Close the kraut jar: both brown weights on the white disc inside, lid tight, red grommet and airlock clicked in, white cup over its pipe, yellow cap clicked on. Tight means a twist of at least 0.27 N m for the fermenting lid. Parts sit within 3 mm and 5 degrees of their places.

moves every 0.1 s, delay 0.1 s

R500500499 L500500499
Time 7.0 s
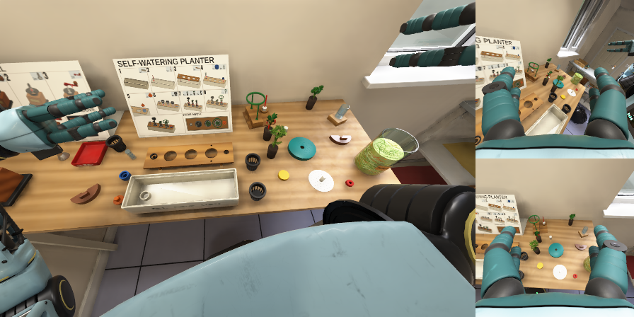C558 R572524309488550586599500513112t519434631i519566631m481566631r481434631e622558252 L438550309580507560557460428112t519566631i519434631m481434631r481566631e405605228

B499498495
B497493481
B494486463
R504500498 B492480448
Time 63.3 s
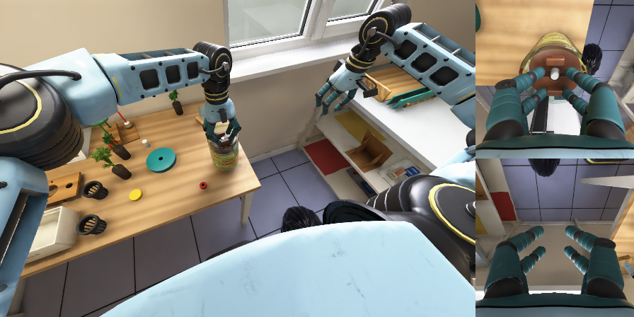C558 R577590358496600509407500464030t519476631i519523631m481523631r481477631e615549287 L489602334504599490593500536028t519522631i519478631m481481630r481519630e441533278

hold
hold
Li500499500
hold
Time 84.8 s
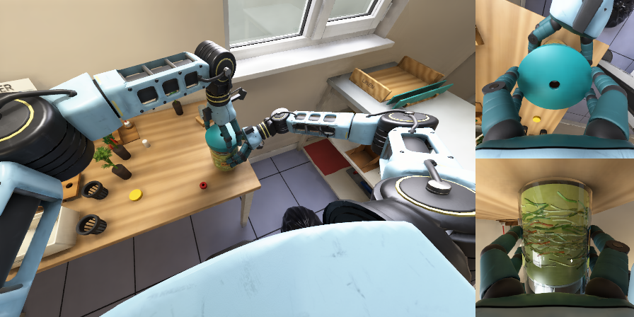C558 R491622336412538470532499405094t519446631i519556632m481559631r481444632e594570308 L489599335499600500567500426100t519558632i519442632m481441632r481558633e435541280

Li501542500m501544500r501459500
Li501542500m501544500r501459500
Rt500521501i500468501m500468502r500532501 Lt499479502i501531502m501533502r501469502
Rt500507501i500489502m500489502r500511502 Lt500493501i500510502m500511502r500490502
R500499499501500500500t500499500i500501500m500501500r500499500 Lt500501500i500499500m500499500r500501500
Rt500497500i500503500m500503500r500497500 Lt500503500i500497500m500497500r500503500
Rt500495500i500504500m500504500r500495500 Lt500504501i500497501m500497501
R501499499t500491501i500507500m500505501r500491500 L499498499
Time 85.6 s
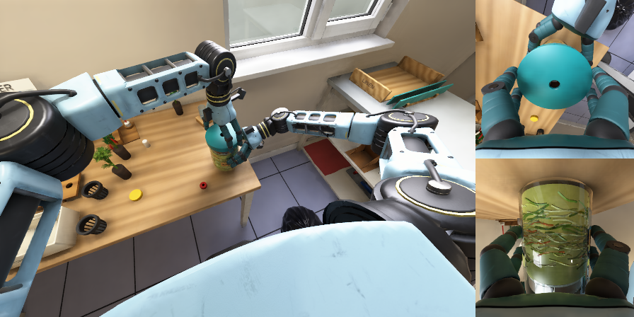C558 R491622336413538470532500405103t519441631i519561631m481563631r481440631e594570308 L489599335499600500568500427109t519563632i519438632m481437632r481562632e436541280

R503499499t500491500m500504500 L499496499
R512498502m500502500r500496500 L500488499
R523496506499501500500 L499479497501500499500
R539493512 L494472489503500497500t500501500
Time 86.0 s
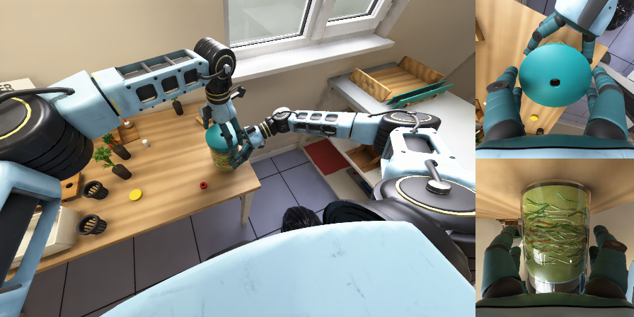C558 R496622337412538470532499405112t519434631i519566631m481566631r481434631e596570307 L489595334500600500568500427110t519564632i519437633m481437632r481562633e436540279

R547491514 L486472479505500495500t500502499i500499499m500499499r500502499
R539486512 L474482463510500490500t499502499i500498499m500498499r500503499
R523482506 L465496450514500485500i500497498r500503499
R509485502 L461510444517499481500r500503499
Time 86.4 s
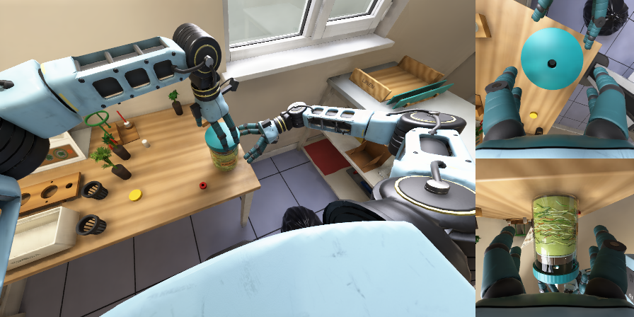C558 R507618341412538471531499405112t519434631i519566631m481566631r481434631e600566303 L482590326509599511568502427112t519566631i519436632m481435632r481564632e416536273

L463522446518499479500
L472536456519499478500
R500499499 L481549467519500478500
L489559478517500479500
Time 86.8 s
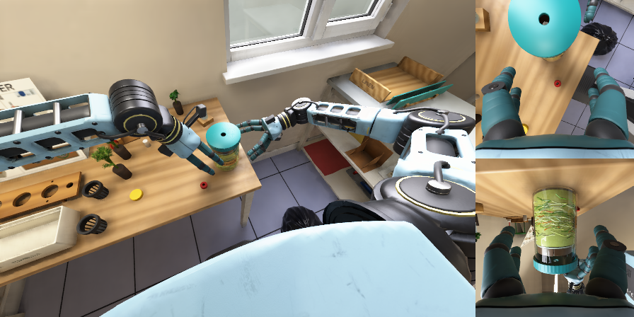C558 R509616342412538471531499405112t519434631i519566631m481566631r481434631e602565303 L473600313531589533570502428112t518566631i519434631m481435632r481566631e391545255

L493562484515500482500
L496558489512500486500
L498549492509501490500
L499532495506501494500
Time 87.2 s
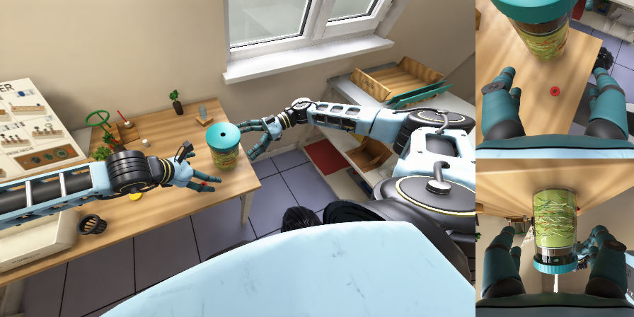C558 R508616342412538470531499405112t519434631i519566631m481566631r481434631e602565303 L472620309547576545569500428112t518566631i519434631m481435632r481566631e384560243

R500499499
L500506498
hold
hold
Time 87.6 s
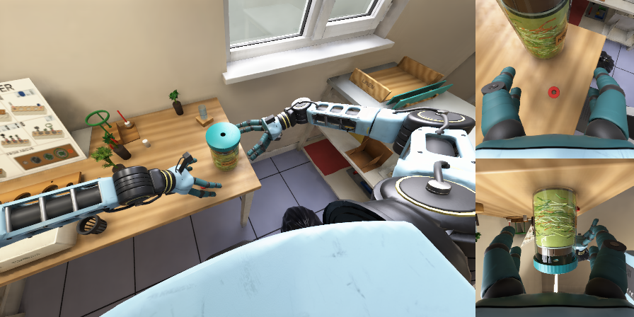C558 R508616342412538470531499405112t519434631i519566631m481566631r481434631e602565303 L472623309548574547569500428112t518566631i519434631m481435632r481566631e383563241

hold
hold
hold
L500499500
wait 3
L500500499
hold
hold
L499511498500500499500t500488500i500512500m500511500r500488500e501502501
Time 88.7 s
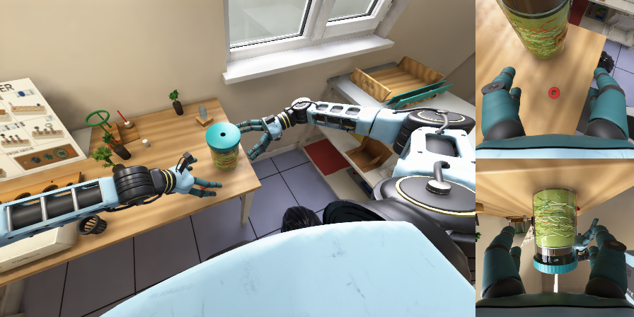C558 R508616342412538470531499405112t519434631i519566631m481566631r481434631e602565303 L472623309548574547569500428112t518566631i519434631m481435632r481566631e384563242

L499521498
L499526498t500489500i500512500m500510500r500489500
L500524498t500490499i500511499m500509499r500490499
L499518499t500489500i500511500m500510499r500489500
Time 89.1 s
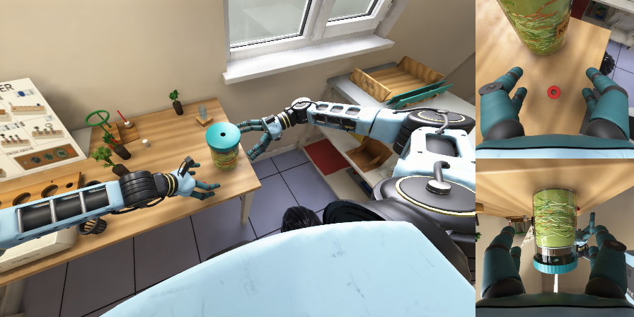C558 R508616342412538470531499405112t519434631i519566631m481566631r481434631e602565303 L472630309549574546569500428088t518552631i519448631m481447632r481553631e384566242

L500511499500500500500t500489500i500512500m500510499r500489500
L499506499t500488500i500512500m500511500r500488500
Lt500489500i500512500m500512500r500489500
Lt500488500i500512500m500512500r500489500
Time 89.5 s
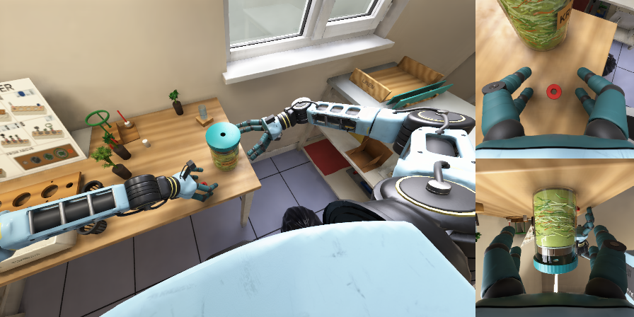C558 R508616342412538470531499405112t519434631i519566631m481566631r481434631e602565303 L471633309549574546569500428059t518537631i519461631m481459631r481539631e385568242

Lt500495500i500505500m500512500r500490500
Lt500495500i500505500m500505500r500495500
Li500504500m500505500r500495500
Lt500495499i500506499m500504499r500495499
